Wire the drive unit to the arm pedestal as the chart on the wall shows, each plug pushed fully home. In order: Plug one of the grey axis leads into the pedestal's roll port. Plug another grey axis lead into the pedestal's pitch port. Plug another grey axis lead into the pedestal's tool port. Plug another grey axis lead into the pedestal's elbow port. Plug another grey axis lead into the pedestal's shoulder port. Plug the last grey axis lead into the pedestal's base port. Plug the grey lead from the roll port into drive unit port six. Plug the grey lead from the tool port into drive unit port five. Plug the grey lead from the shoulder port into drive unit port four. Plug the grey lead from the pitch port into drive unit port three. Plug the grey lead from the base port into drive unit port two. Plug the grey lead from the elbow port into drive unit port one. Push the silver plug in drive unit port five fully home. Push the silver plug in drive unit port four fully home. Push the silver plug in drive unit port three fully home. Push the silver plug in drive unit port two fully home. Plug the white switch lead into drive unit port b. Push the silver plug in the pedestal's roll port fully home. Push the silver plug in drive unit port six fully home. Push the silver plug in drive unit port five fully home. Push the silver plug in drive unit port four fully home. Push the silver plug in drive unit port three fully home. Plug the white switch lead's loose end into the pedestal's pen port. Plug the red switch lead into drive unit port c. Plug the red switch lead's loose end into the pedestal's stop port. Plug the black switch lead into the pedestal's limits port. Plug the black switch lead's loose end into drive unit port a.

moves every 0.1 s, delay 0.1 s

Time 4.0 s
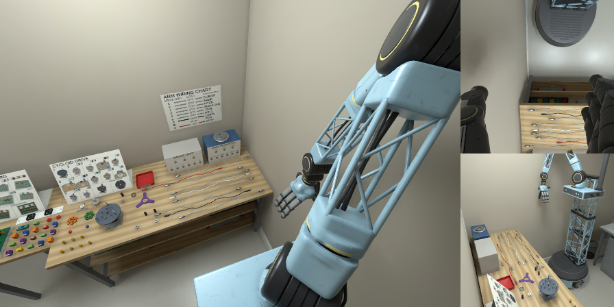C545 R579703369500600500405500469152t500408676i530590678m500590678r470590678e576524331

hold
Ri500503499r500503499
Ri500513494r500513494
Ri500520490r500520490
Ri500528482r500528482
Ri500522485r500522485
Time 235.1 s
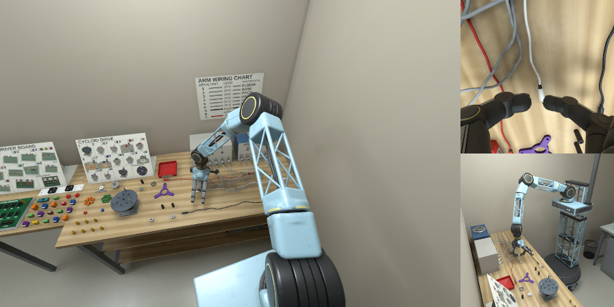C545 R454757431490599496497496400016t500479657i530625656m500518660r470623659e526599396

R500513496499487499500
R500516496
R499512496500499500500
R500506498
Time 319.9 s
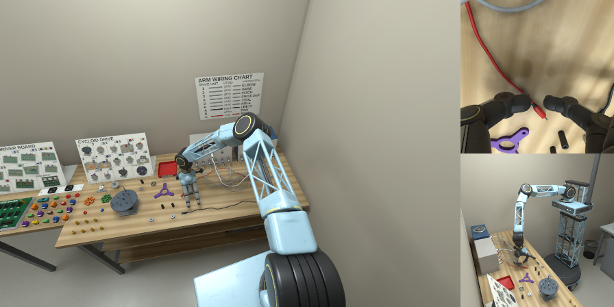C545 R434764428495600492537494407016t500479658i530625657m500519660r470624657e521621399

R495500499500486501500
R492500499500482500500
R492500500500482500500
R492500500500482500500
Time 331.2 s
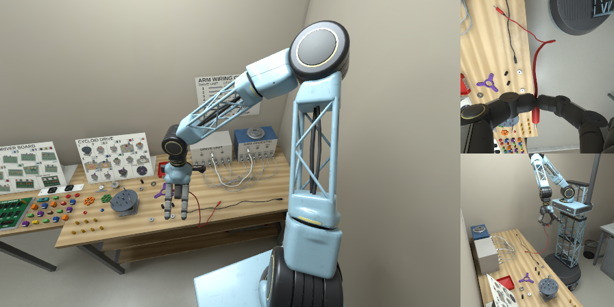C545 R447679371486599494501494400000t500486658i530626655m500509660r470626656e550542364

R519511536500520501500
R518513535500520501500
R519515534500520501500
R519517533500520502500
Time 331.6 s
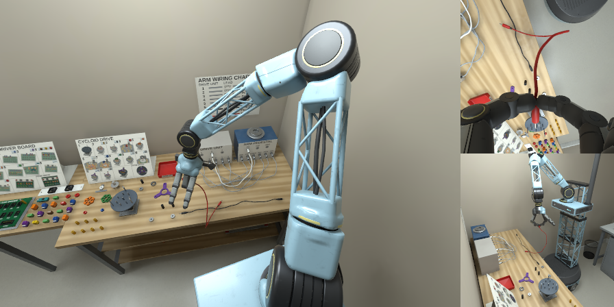C545 R455684388483599498470493405000t500486658i530626655m500509660r470626656e554543364

R519519533500520502500
R518520532500520501500
R517521531500520501500
R517522530501520501500e496507508
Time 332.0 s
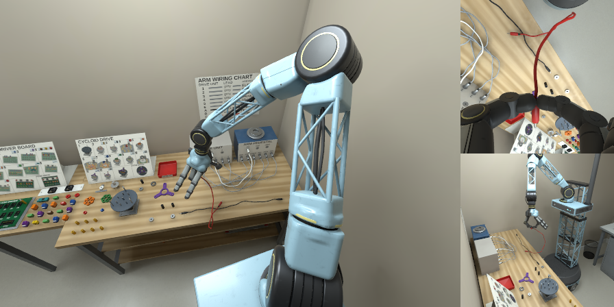C545 R463692401481598502444491418000t500486658i530626655m500509660r470626656e554545366

R518523531501520501500e495508508
R518524530500520501500
R517525529500520501500
R516525528500520501500
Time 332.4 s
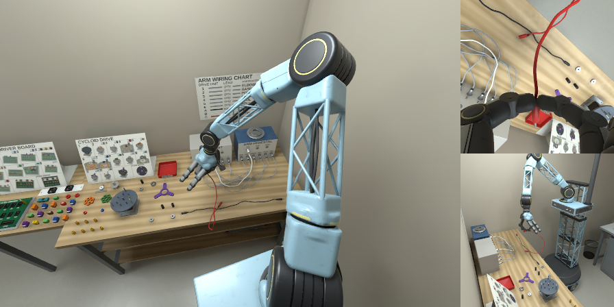C545 R469701412481598506426490434000t500486658i530626655m500509660r470626656e553549369

R517525528500521501500
R516526528500521501500
R516526529501520501500
R515526529501520501500
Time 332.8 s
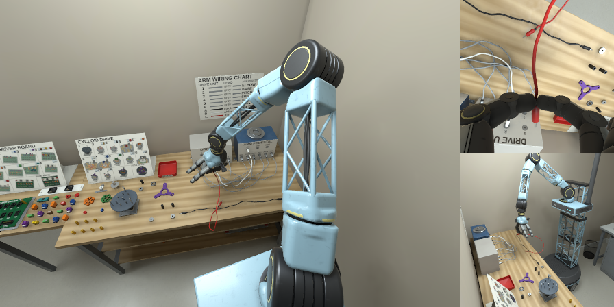C545 R476711424482598510410488459000t500486658i530626655m500509660r470626656e549553374

R516525530500519501500
R517528532500514501500
R519531537501508500500
R519534540501504500500
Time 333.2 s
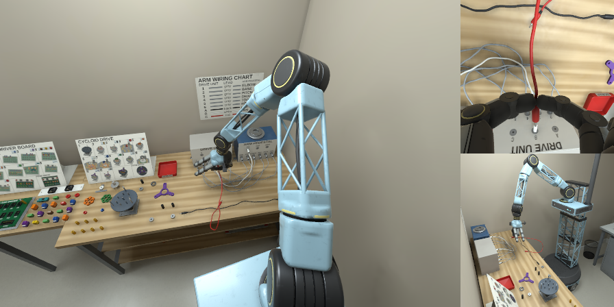C545 R484724438484598514402486484000t500486658i530626655m500508660r470626656e546564382

R517534542
R513531545
R507526546
R500519543
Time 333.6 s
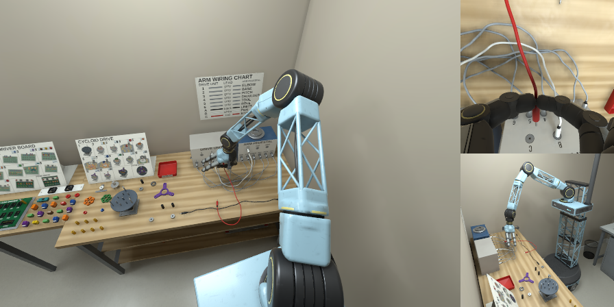C545 R490737456484598515402486486000t500486658i530626655m500508660r470626656e552583390

R496512538
R495505530e501524508
R496501521
R497499511
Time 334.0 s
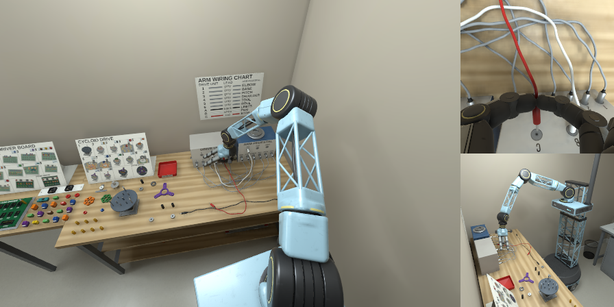C546 R489742469484598515402486486000t500486658i530626655m500508660r470626656e553592394

R499499504
hold
hold
R500500502496500500500
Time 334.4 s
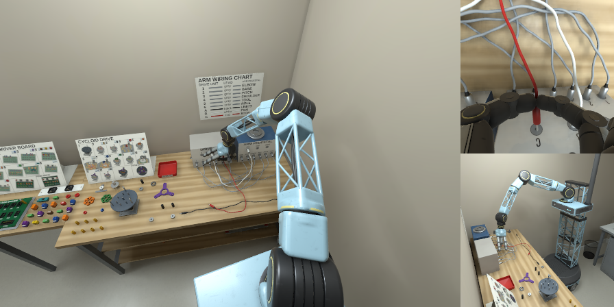C545 R489742472484598516402486486000t500486658i530626655m500508660r470626656e553594395

R499501504491499499500
R500502506489499499500
R499502505490499499500
R499500502493500499500
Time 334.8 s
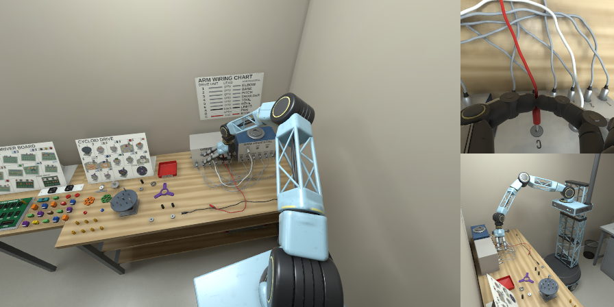C546 R489743473485599504402486486000t500486658i530626655m500508660r470626656e554603396

hold
hold
hold
R501500500
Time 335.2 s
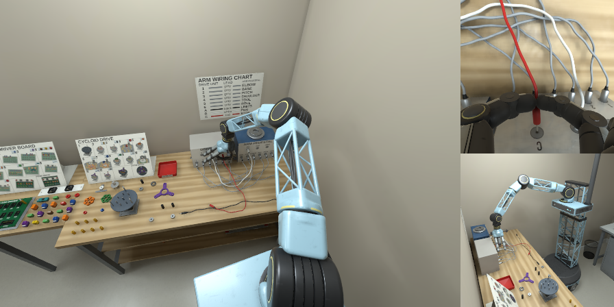C545 R488743473486599500402486487000t500486658i530626655m500508660r470626656e553605397

hold
R501500502
R500500503
R499501504
R499500504500499500500
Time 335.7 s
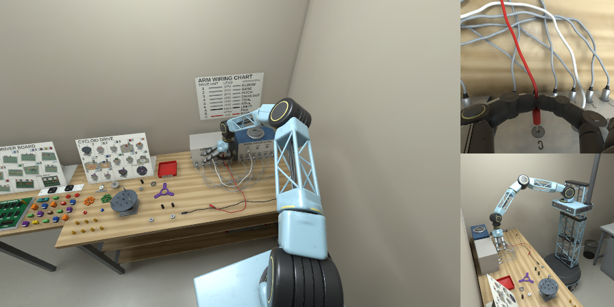C545 R489743474486599500402486487000t500486658i530626655m500508660r470626656e553605397

R499500504
R500499504
hold
hold
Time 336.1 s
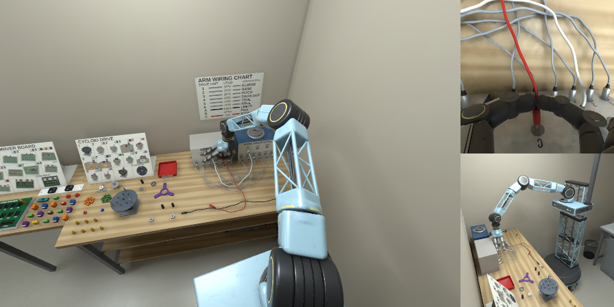C545 R488743475486599500402486486000t500486658i530626655m500508660r470626656e552607398

hold
R499497501503497501500
R498495502506494501500
R499494502507492502500
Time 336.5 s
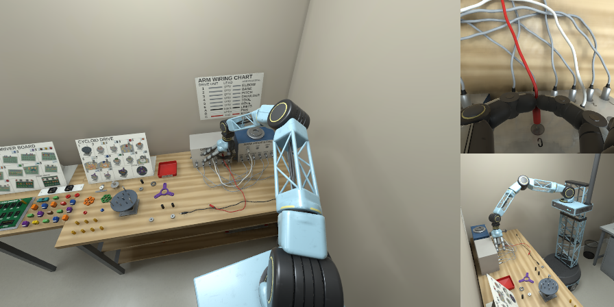C545 R488743475486599501402486485000t500486658i530626655m500508660r470626656e553606397

R499494502507492502500
R499496502505494501500
hold
hold
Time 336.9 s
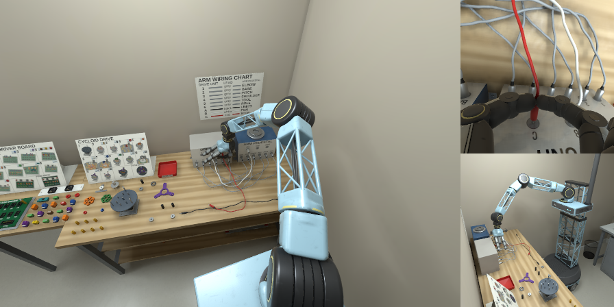C546 R488741476483598508405486474000t500485659i530626655m500508660r470626656e555602396

hold
hold
R499499503
R499499504
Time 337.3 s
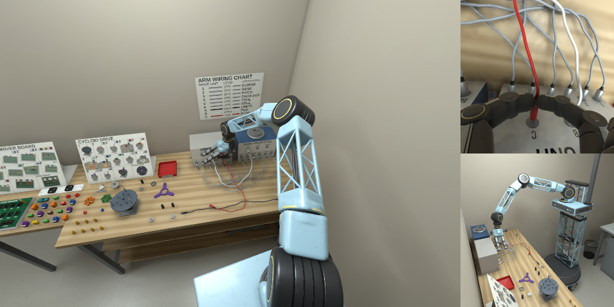C545 R488741476483598508405486473000t500485659i530626655m500508660r470626656e555602396

R499499504
R499499504
hold
hold
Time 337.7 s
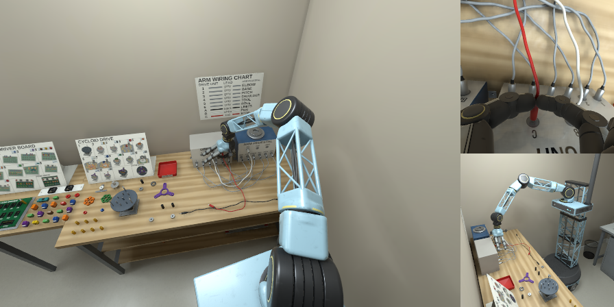C545 R488741477483598508405486473000t500485659i530626655m500508660r470626656e555603397

R500500501t500499499i500498502m500506500r500499500
R500501500t500498499m500508500
R500502500t500497499m500509500
R499504499m500504500r500504496
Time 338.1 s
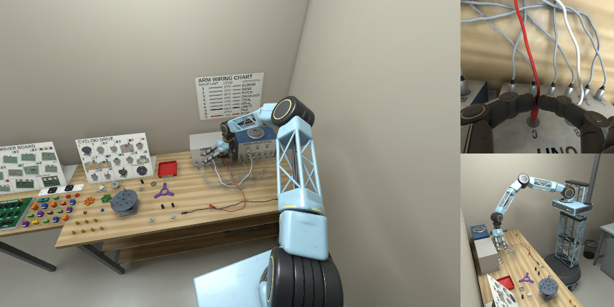C545 R488741477483598508405486473006t500484658i530625657m500514660r470621660e555603397

R499505499t500499500m500500501r500505496
R499506499m500498500
hold
Rr500501499
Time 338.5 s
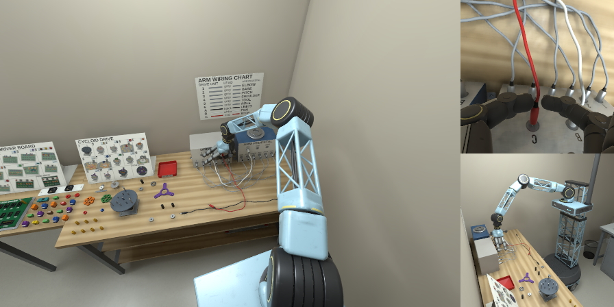C545 R487743476483598508405486473009t500483658i530624657m500515660r470624657e555604397

hold
hold
Rt500503500m500497500
R499500500t500505500m500495500
Rm500495500
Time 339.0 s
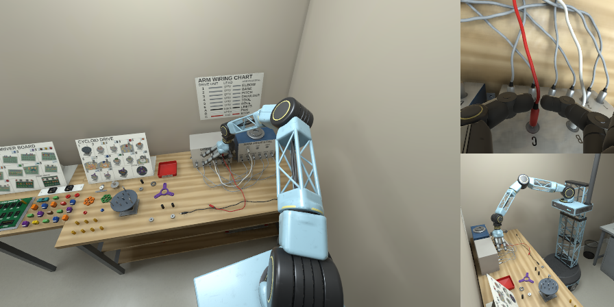C545 R487743476483598508405486473006t500484658i530624657m500513660r470625657e555604397

Rt500499500m500495500
Rt500503498m500494497r500499501
Rt500510494i500496503m500484490r500496504
Rt500517489i500493506m500476482r500493506
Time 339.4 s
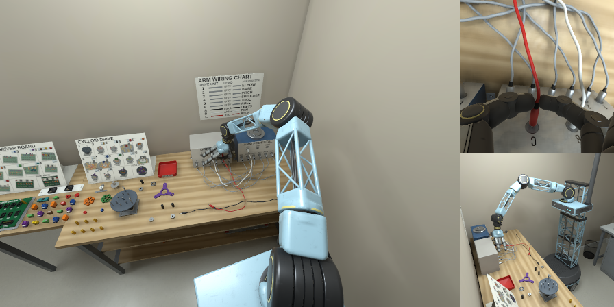C545 R487744476483598508405486473003t500484658i530624657m500511661r470625657e554604397

Rt500518488i500493506m500473480r500491507
Rt500517489i500492506m500474481r500490508
Rt500516490i500492506m500475483r500493505
R500500500500499500500i500492506r500497502
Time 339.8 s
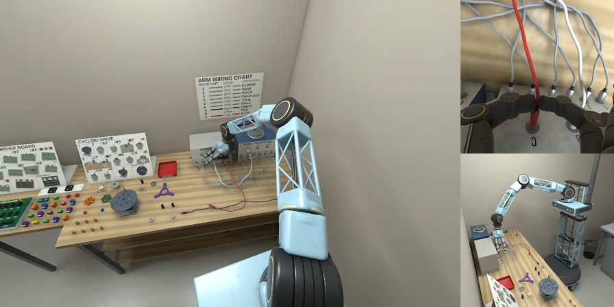C545 R487744476483598508405486473000t500487656i530617664m500509658r470612667e554604397

Ri500492505r500498501
R499499501i500492505r500497502
R498497502i500493504r500496503
R498496505i500493504r500495503
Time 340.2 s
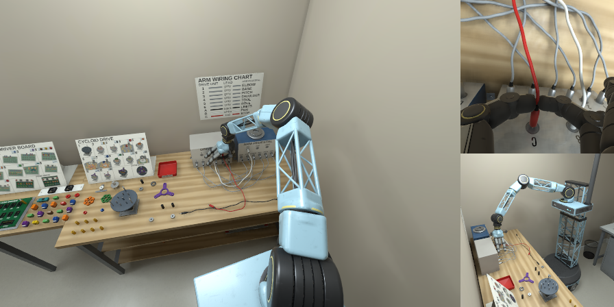C545 R487744476483598508405486473000t500487656i530607670m500509658r470608670e554605397

R498497508i500494503r500498501
R498499510i500495502r500501499
R497499511i500496502r500499500
R498499511i500496502
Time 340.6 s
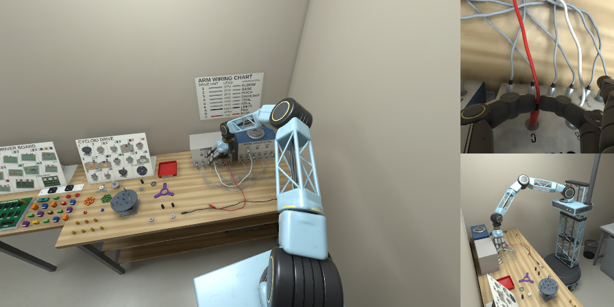C545 R487743478483598508405486473000t500487656i530599675m500509658r470605672e554606398

R498498508i500496502r500496502
Ri500497501r500495502
hold
Rr500496502
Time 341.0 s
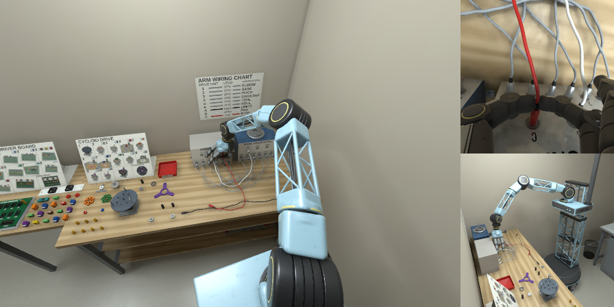C545 R486743479483598508405486473000t500487656i530595676m500509658r470602673e553606398

Rr500495502
R499498506t500515491i500502499m500477484r500497501
R499499503t500508496i500512494m500487492r500509495
R500500500t500497500i500523486m500502499r500517491
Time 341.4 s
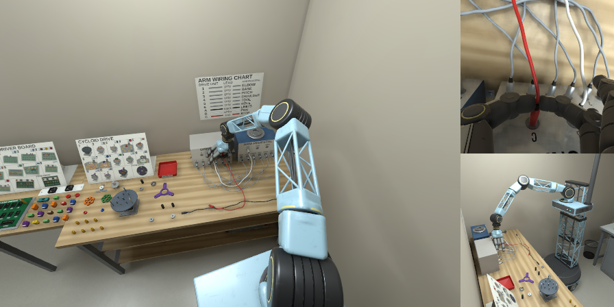C545 R487743479483598508405486473000t500487656i530595676m500509658r470595676e554606398

Rt500493502i500522486m500509502r500522486
R500500501500500500500t500492502i500516489m500510502r500518487
Rt500493501i500510492m500509502r500514489
Rt500496501i500507494m500504501
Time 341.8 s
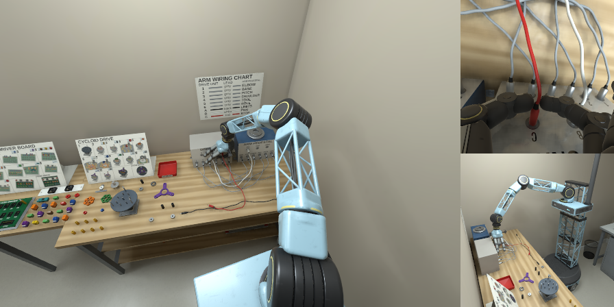C546 R487744478483598509405486473013t500481658i530619662m500517660r470619662e554606397

Rt500499500m500501500
R500498499m500499500
R500493498t500501500
R501487495
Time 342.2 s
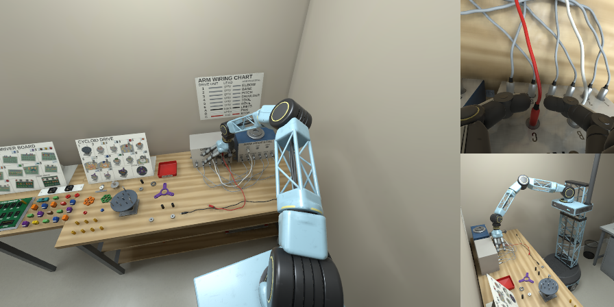C546 R487743478483598508405486473017t500478658i530624657m500519660r470624657e554605397

R502481489e509482495
R502481479
R502488467
R500496457
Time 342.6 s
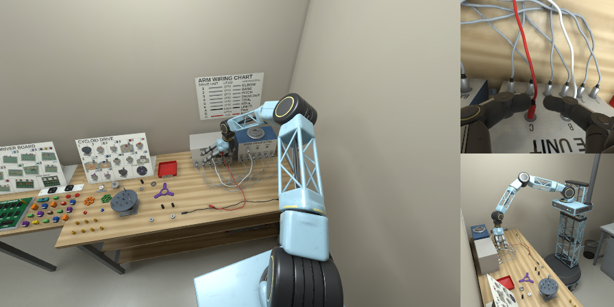C545 R487736472483598509405486473016t500479658i530624657m500519660r470625657e557595394

R498500449
R496500445499497499500
R494500446499491499500
R491500450500485499500
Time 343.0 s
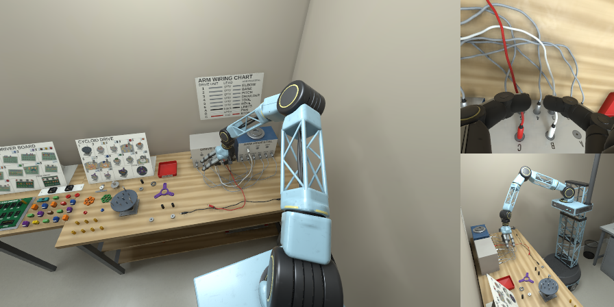C546 R486736455483598509405486472016t500479658i530624657m500519660r470625657e556585391

R490501453500482498500e499488495
R488500453499480498500e497490496
R486501453499480498500e493491497
R485502454499480498500e488491497
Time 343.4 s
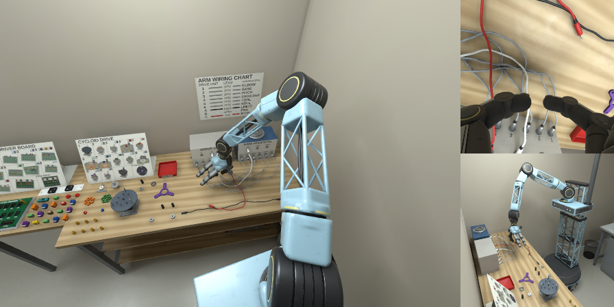C545 R482736435483598505414488450016t500479658i530624657m500519660r470625657e554578388

R485506455500480498500e485495499
R486512457500480498500e482500501
R487521461500480498500e479507505
R489529466500481498500e478516509
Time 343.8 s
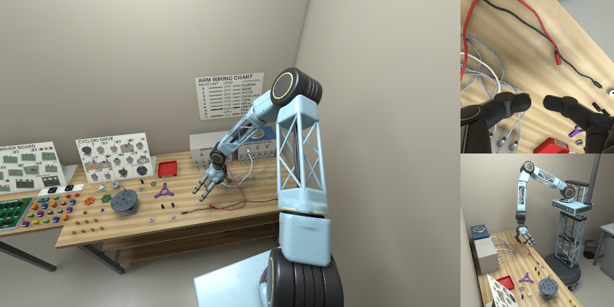C545 R476739414486599501434491425016t500479658i530624657m500519660r470625657e545575388

R492537473500481498500e479525512
R495541481500482498500e479530513
R497540487500486498500
R497535491500491499500
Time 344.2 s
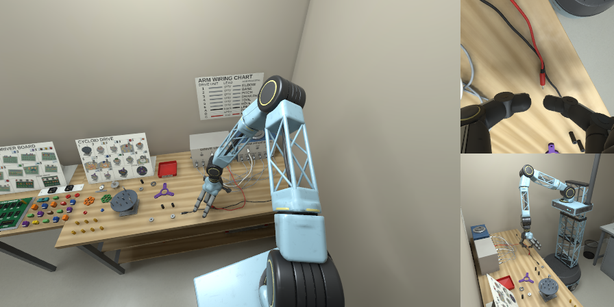C545 R473752405488599498453493412016t500479658i530624657m500519660r470625657e539583392

R498527493
R500518496500499500500
R500508498
hold
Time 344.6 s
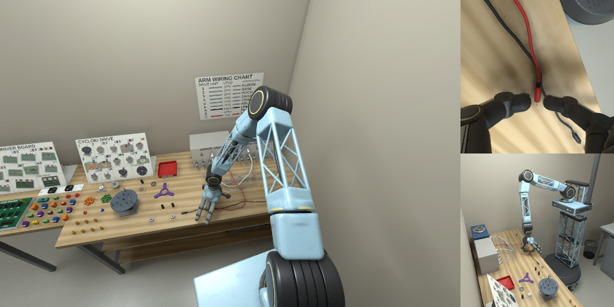C545 R473765401489599497461493408016t500479658i530624657m500519660r470625657e532592395

hold
hold
R500505499t500499500m500501500
R500509498
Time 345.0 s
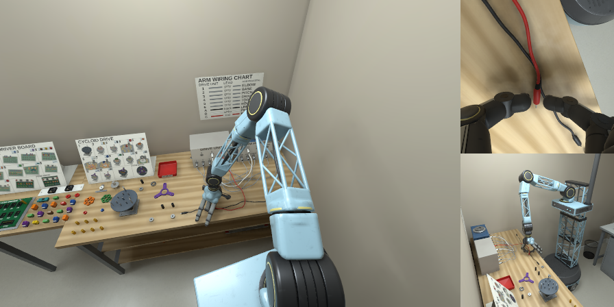C545 R472765401489599497461493408016t500479658i530624657m500519660r470625657e531592395

R499511498
R500508500500501500500t500499500m500501500
R502505503
R503502507
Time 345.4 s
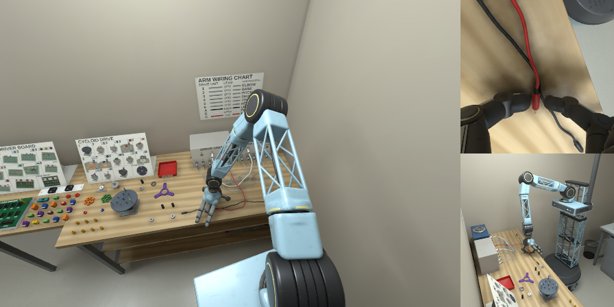C545 R472769401489599497460493409018t500478658i530624657m500520660r470625657e530595395

R504500511
R506499513
R507499514
R506500513
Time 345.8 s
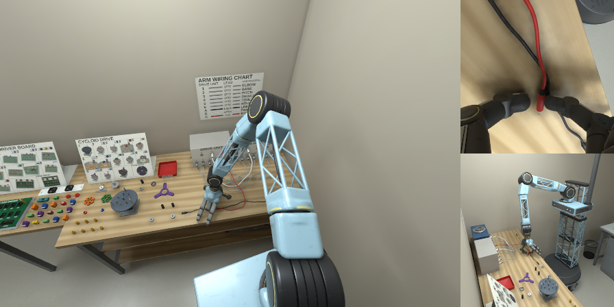C545 R474769405490599497460493409019t500478658i530624657m500520660r470625657e534596396

R505500513
R505500511
R505495505
R504492498
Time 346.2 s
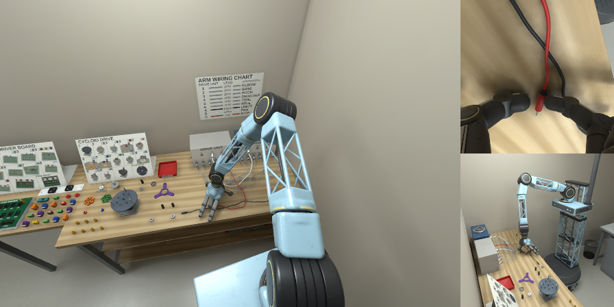C545 R476769410489599497460493409019t500478658i530624657m500520660r470625657e539598397

R502493496
hold
hold
hold
